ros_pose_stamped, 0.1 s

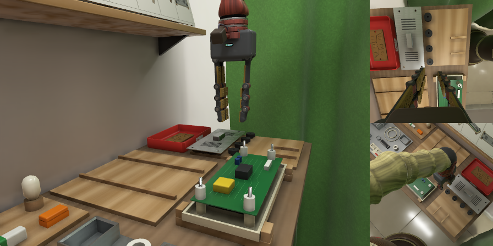R 492 -326 940, 0 1 -100, -78 62 1, 35. Camera 705 248 1056, -16 -96 -22, -98 18 -3
pose: {position: {x: 0.4920, y: -0.3259, z: 0.9399}, orientation: {x: 0.436, y: -0.900, z: -0.005, w: 0.000}}
gripper: {position: 0.0345}

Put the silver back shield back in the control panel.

pose: {position: {x: 0.4897, y: -0.3862, z: 0.9397}, orientation: {x: 0.436, y: -0.900, z: -0.002, w: 0.002}}
